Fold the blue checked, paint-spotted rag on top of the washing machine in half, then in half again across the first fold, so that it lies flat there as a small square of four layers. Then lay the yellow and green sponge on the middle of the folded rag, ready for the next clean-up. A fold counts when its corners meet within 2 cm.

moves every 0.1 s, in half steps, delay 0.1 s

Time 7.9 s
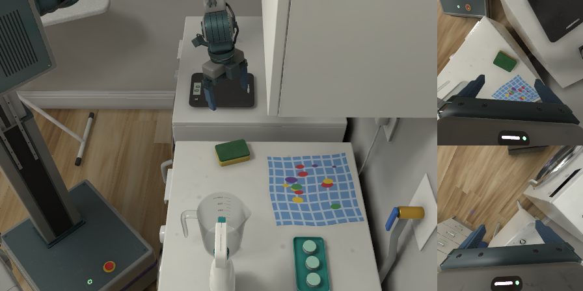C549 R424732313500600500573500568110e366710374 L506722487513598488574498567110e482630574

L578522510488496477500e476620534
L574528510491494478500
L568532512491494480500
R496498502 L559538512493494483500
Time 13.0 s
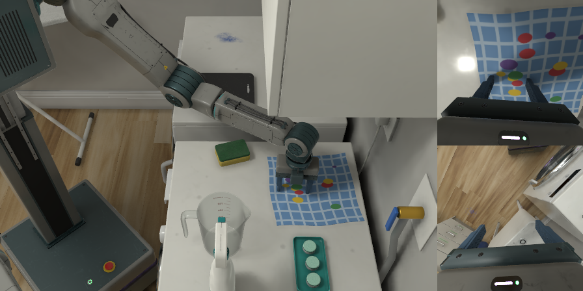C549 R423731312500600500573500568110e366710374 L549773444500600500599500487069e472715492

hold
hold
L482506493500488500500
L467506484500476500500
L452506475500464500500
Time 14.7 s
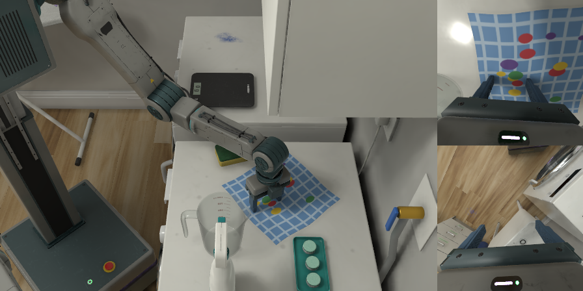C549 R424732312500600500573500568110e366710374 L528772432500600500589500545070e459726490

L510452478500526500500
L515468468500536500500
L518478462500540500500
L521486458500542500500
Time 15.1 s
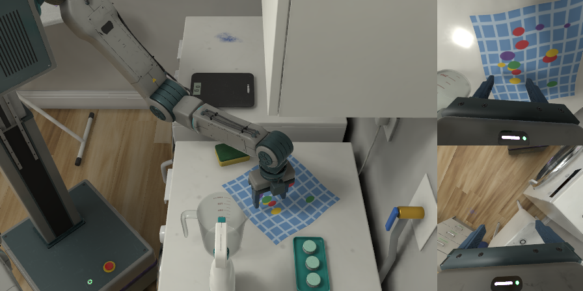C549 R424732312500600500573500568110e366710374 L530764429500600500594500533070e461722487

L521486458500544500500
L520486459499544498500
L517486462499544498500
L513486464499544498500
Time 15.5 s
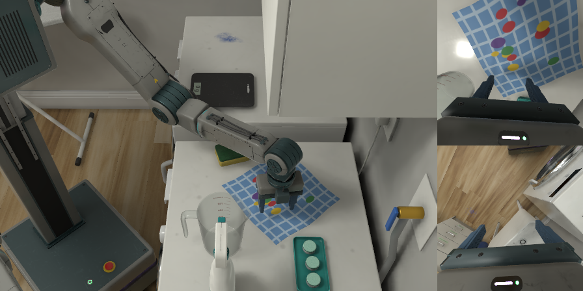C549 R424732312500600500573500568110e366710374 L534762421500600500600500507070e465717479

L511486465500544500495
L508486468500544500500
L505486472500544500487
L502486473499544498500
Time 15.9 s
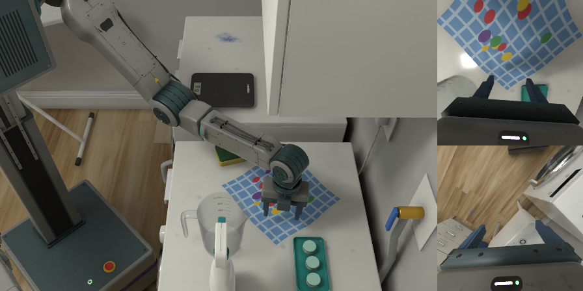C549 R424732312500600500573500568110e366710374 L537760415500600500598500480070e467711472

L498486475499544498480
L493486479500544500500
L490486481500544500491
L488486483500544500500
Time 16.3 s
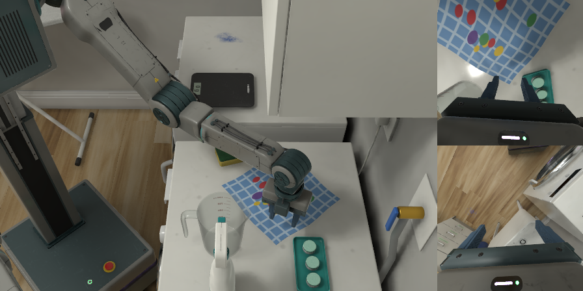C549 R424732312500600500573500568110e366710374 L537759410500600500589500454048e467708468

L487488484500542500492
L487488484500542500500
L487488484499542498497
L488488488499536498500
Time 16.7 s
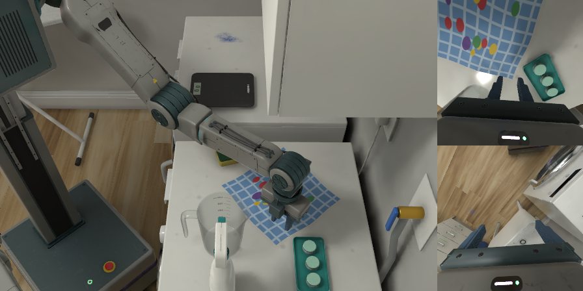C549 R424732312500600500573500568110e366710374 L535757407500600500574500433031e466707466

L490490491500526500500
L494494496500516500500
hold
L498496501
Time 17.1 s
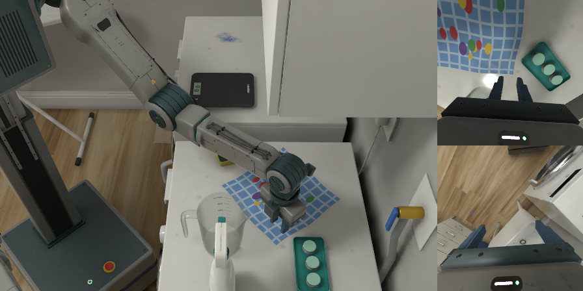C549 R424732312500600500573500568110e366710374 L534756405500600500560500420028e465707465

hold
hold
L495516504
L495536504503500501500
L493556505
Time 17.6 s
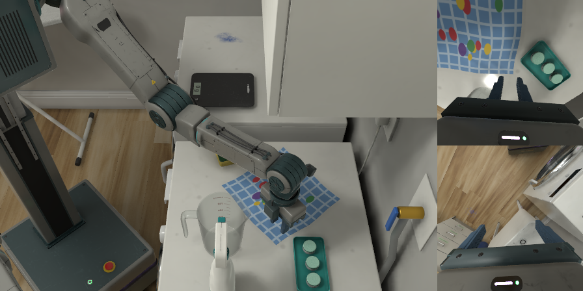C549 R424732312500600500573500568110e366710374 L534756405500600500559500420028e465707465

L495562504503502501500
L495558504
L495546504
L495536504
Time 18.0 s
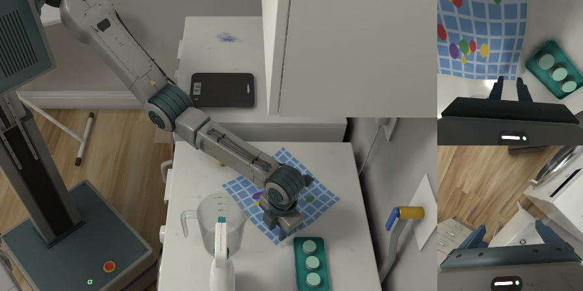C549 R424732312500600500573500568110e366710374 L533766405499600502559502419028e465707464

L496530502500500500489
L497518503
L495506504500500500481
L491502508
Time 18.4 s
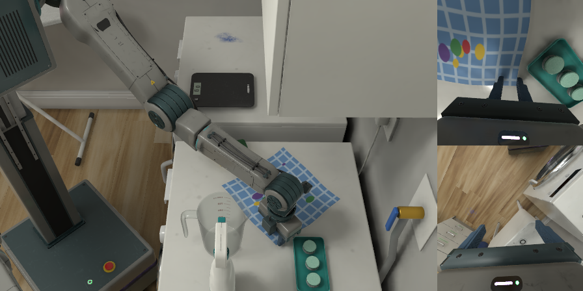C549 R424732312500600500573500568110e366710374 L533773405499600502559502419028e465706463

L490502513
L489502515500500500497
L489502515500500500495
hold
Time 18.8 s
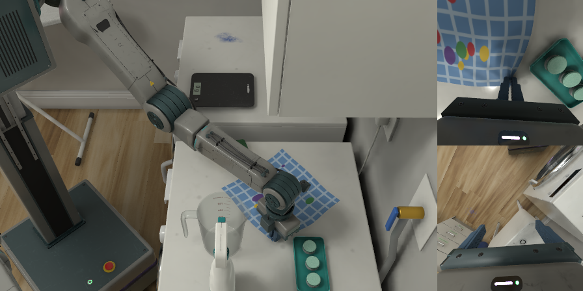C549 R424732312500600500573500568110e366710374 L532773406499600501559501419005e464709465

hold
hold
hold
hold
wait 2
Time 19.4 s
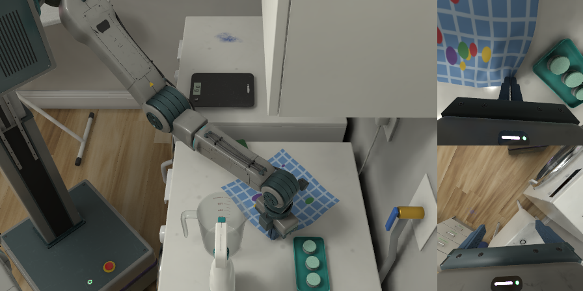C549 R424732312500600500573500568110e366710374 L532773407500600501559501419002e463710466

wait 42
L494498507
L490482513499500498500
L483462522497502497500
L477438532493502494500
L471424539492504492500
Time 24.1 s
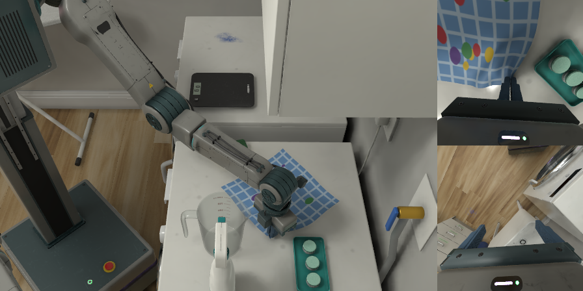C549 R424732312500600500573500568110e366710374 L531771409500600501558500419002e462714469

L465420545489504489500
L462424549488506488500
L457432553486508488500
L457438557486508488500
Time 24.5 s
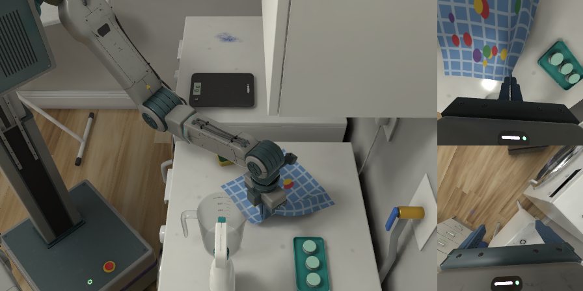C549 R424732312500600500573500568110e366710374 L525758416507600494556491418002e457723480

L451454564486508488500
L450470567488508488500
L452486562489506489500
L462494549492504492500
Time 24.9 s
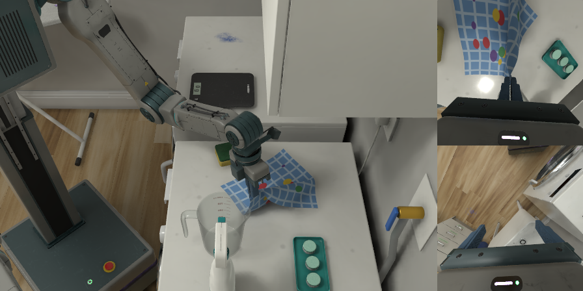C549 R424732312500600500573500568110e366710374 L518750427514598485551480416002e452731495

L476498530
L488498514497502499500
hold
L498498501
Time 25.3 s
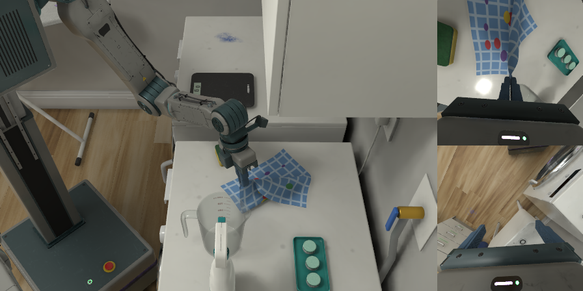C549 R424732313500600500573500568110e366710374 L513749433517597482549475416002e449734505

hold
hold
hold
L485510515492490492500
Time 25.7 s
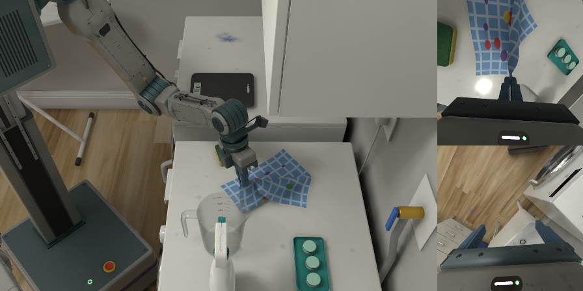C549 R424732312500600500573500568110e366710374 L513749433517597481548475416002e449735505

L471524528485482485500
L459542541480482478500
L456550545477488477500
L461550541481494480500
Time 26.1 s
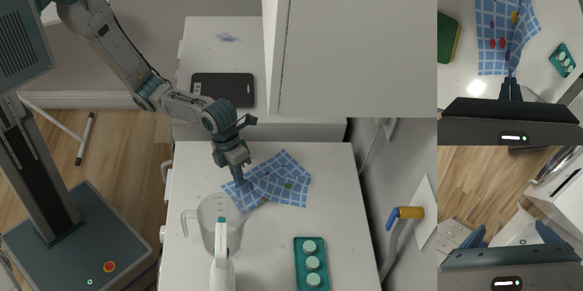C549 R424732312500600500573500568110e366710374 L509753437525594476553466422002e443738514

L468544533485498485500
L482528519491500489500
hold
hold
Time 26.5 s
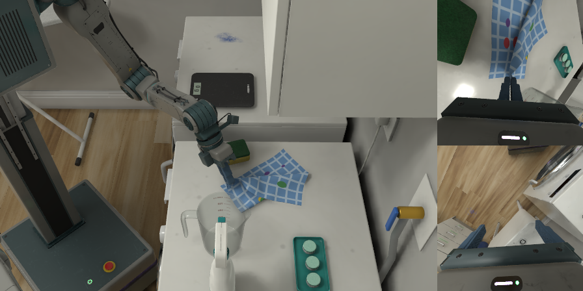C549 R424731313500600500573500568110e366710374 L504761443535588468551454427002e432741529

hold
hold
hold
hold
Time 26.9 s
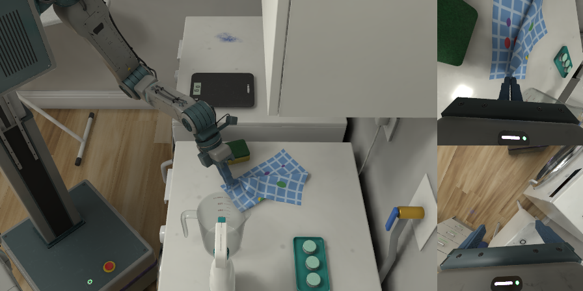C549 R424732312500600500573500568110e366710374 L504762443536587467550452428002e431741530

L499498503
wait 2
L498498501
hold
L498498501
hold
L497506503
L492520508
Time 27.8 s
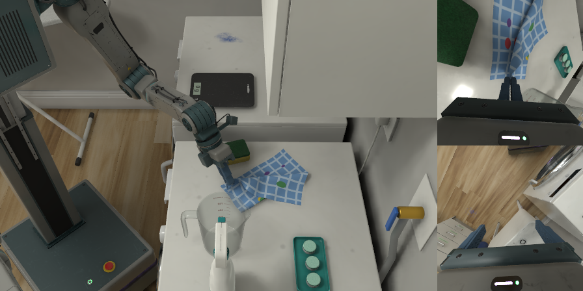C549 R424732312500600500573500568110e366710374 L504762443536587467550452428002e431741530

L488534512
L486538513
L489528509500500500520
L492516506
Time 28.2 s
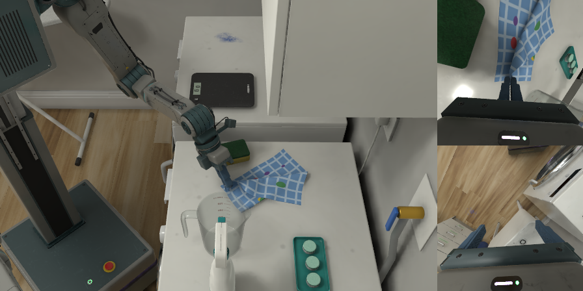C549 R424732312500600500573500568110e366710374 L502767445536587467550452428002e428742532

hold
hold
hold
hold
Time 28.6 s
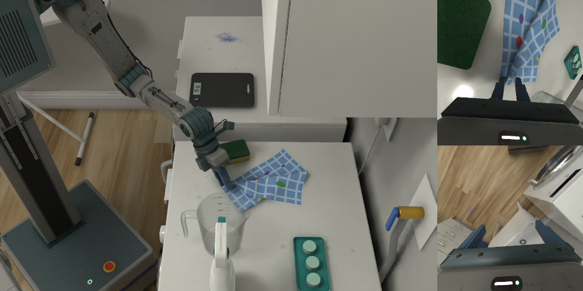C549 R424732312500600500573500568110e366710374 L502770445536587467550452428022e427742533

L491488510503500503500
L479476526513500510500
L477458534526500519500
L486442528541498530500
L521438508543498534500
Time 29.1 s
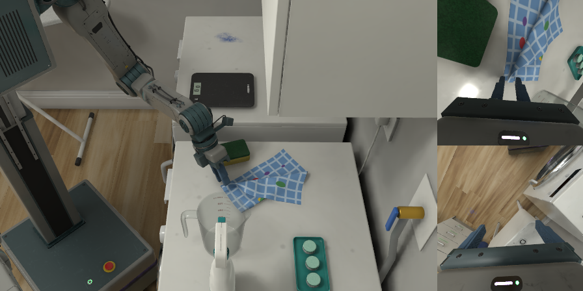C549 R424732312500600500573500568110e366710374 L499767449531591474552460425022e429741533

L568450486532502530500
L608468473520506522503
L630480468512506517500
L635486469508506514504
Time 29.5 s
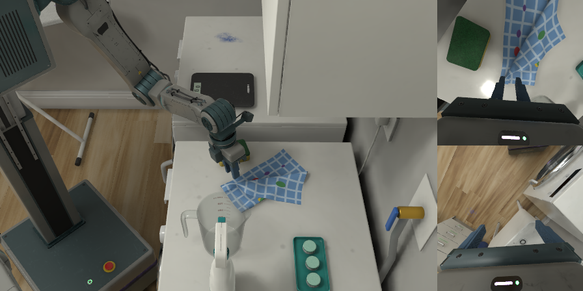C549 R424732312500600500573500568110e366710374 L509759448515599493556486418022e446737516

L636486468505506513500
L636486468505508511500
L634488467505508511500
L617490469506506508500
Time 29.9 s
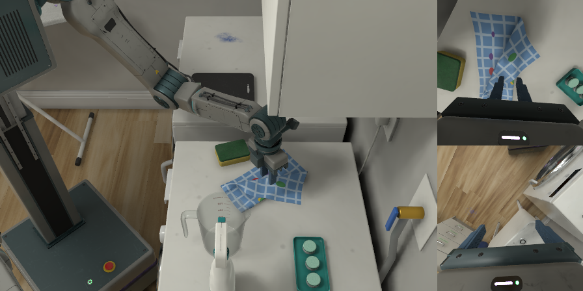C549 R424732313500600500573500568110e366710374 L533757442505600497554495416026e463724501

L592492476505504507500
L557492486
L527492493500502500500
hold
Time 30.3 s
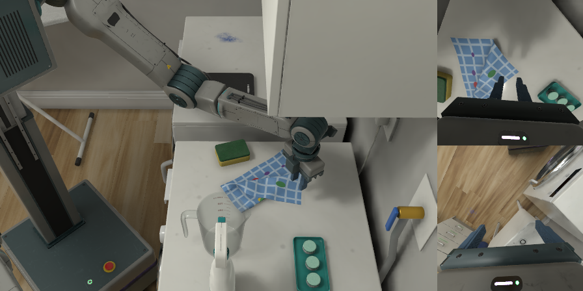C549 R424732312500600500573500568110e366710374 L551756437499600500551501414026e475709487

hold
hold
L498498501
L497508499
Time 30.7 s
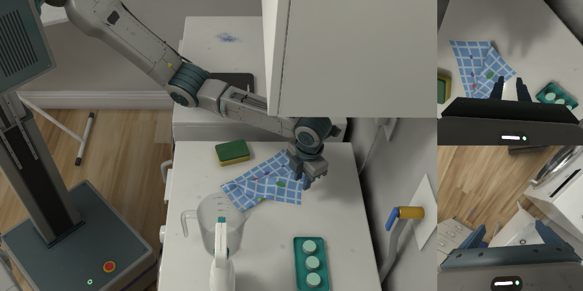C549 R424732313500600500573500568110e366710374 L552756437499600500551500414026e476708486

L494526496502504499500
L490546491502506499500
L489560489502508499500
L489560489
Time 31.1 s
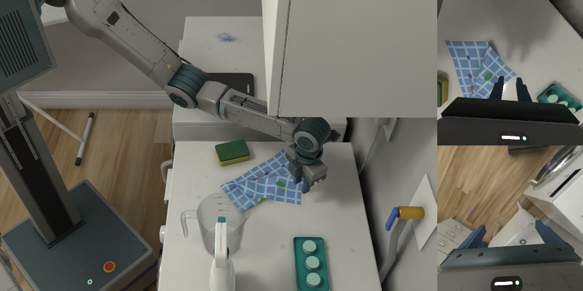C549 R424732312500600500573500568110e366710374 L552759436500600501550501413026e475708485

L492552492
L494542496500502500500
L496532500
L496522502500500500491
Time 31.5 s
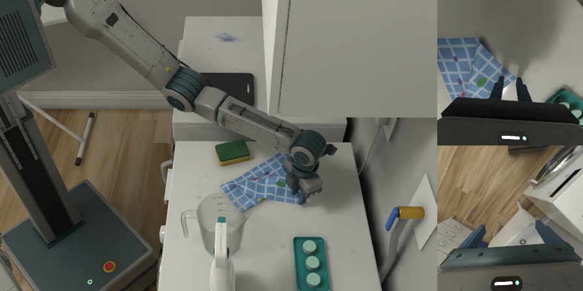C549 R424732312500600500573500568110e366710374 L551770435499600501547501412026e474709483

L495510504
L494502507500500500490
L491502510
L490502513500500500492
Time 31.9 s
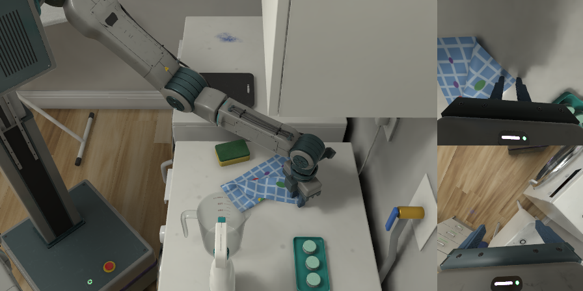C549 R424732312500600500573500568110e366710374 L551773435500600501547501412017e474709482

L491502515
L491502515500500500495
hold
hold
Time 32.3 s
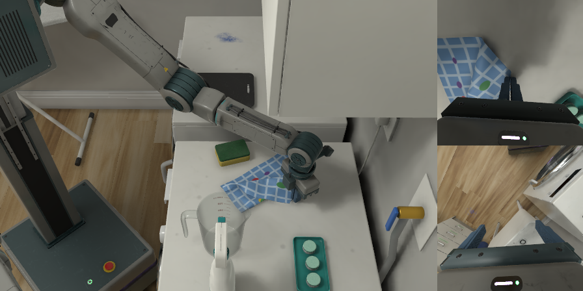C549 R424732312500600500573500568110e366710374 L550773437500600501547501412002e473711485

hold
L495492509500502500500
L493472520497506497500
L494446533491510495500
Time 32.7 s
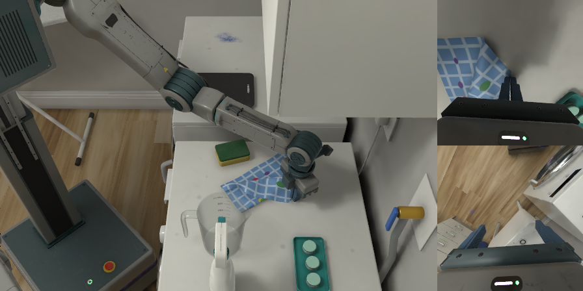C549 R424732312500600500573500568110e366710374 L549773437500600501546501411002e473712486

L493426544487514495500
L490418554484520494500
L488420559480526493500
L489430566478532494500
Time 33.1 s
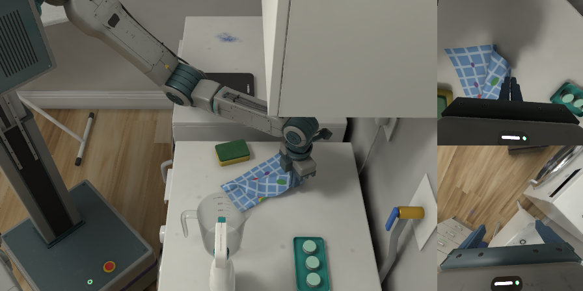C549 R424732312500600500573500568110e366710374 L549763444503600494539494408002e472717498

L486448575476534495500
L485472582472538495500
L482498586470542495500
L483520581466544497500
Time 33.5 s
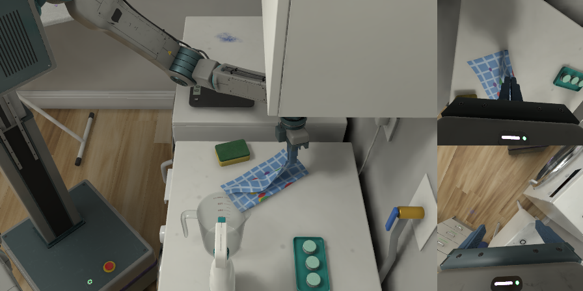C549 R424732312500600500573500568110e366710374 L547754455505598482523481404002e472717521

L482540575465546500500
L486546565468542501500
L491546550472534501500
L494532533480524500500
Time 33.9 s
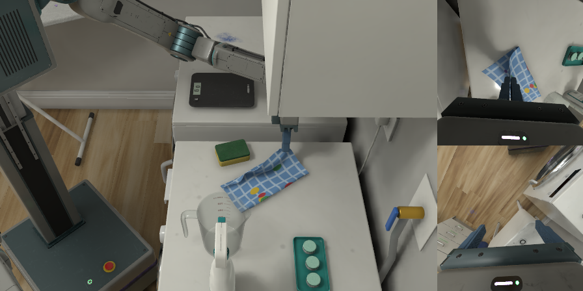C549 R424731313500600500573500568110e366710374 L544758469498593462496462407002e471714542

L494516518489512500500
L496504506
L496498502
hold
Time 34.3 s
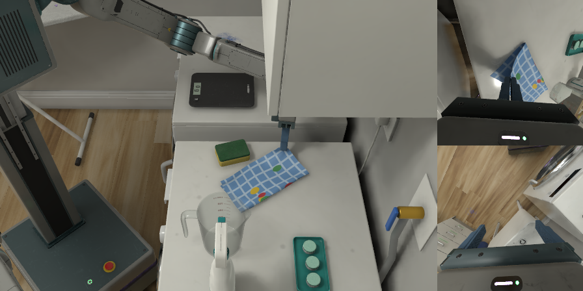C549 R424732312500600500573500568110e366710374 L544764474492588453484452414002e470713546

hold
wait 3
L495496498
hold
hold
